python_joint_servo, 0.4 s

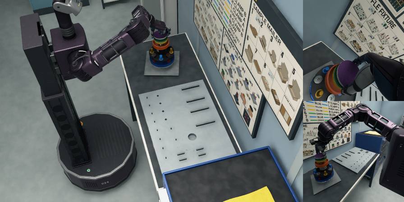R joints 119 5 -115 98 -103 70 -79, 511 77 235, 1 -1 -100, 100 -8 1, 71, tips 13 -1 105, 20 85 106, 5 81 105, -9 34 50, -18 34 46. Torso joints 590. Base. Camera 131 -1399 1577, 12 61 -78, 96 -28 -7
arm.servo_j([2.077, 0.086, -2.008, 1.716, -1.796, 1.215, -1.378])
arm.gripper.move(0.071)
arm.move_thumb(0.013, -0.001, 0.105)
arm.move_index(0.020, 0.085, 0.106)
arm.move_middle(0.005, 0.081, 0.105)
arm.move_ring(-0.009, 0.034, 0.050)
arm.move_little(-0.018, 0.034, 0.046)
torso.move(0.590)
base.move(0.000, 0.000, 0.000)

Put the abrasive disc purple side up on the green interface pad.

arm.servo_j([2.069, 0.112, -2.015, 1.767, -1.870, 1.184, -1.295])
arm.gripper.move(0.056)
arm.move_thumb(0.013, 0.004, 0.105)
arm.move_index(0.020, 0.083, 0.106)
arm.move_middle(0.005, 0.077, 0.105)
arm.move_ring(-0.008, 0.034, 0.051)
